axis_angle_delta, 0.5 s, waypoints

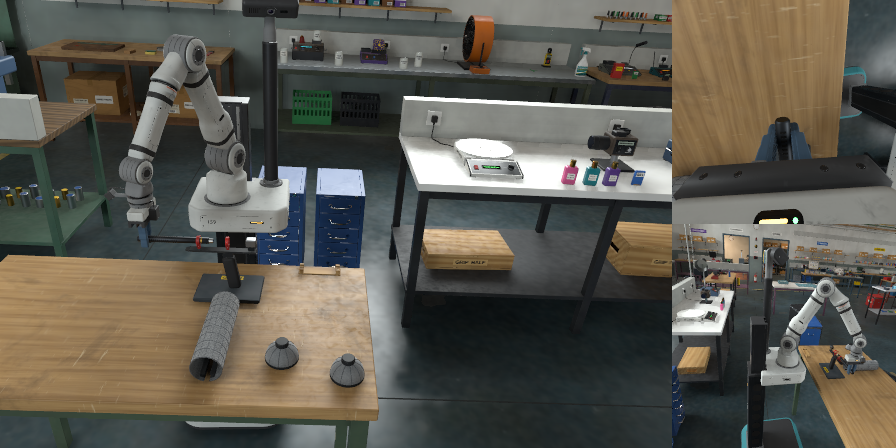R 428 -188 166, 0 0 -100, -100 5 0, 18. Base. Camera 1782 262 948, -88 7 -47, 5 100 5

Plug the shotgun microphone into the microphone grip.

position: 0.1 1.4 0.0; rotation: -0.07 0.13 0.99 0.1; gripper: 0.0
base: 0.0 0.0 0.0
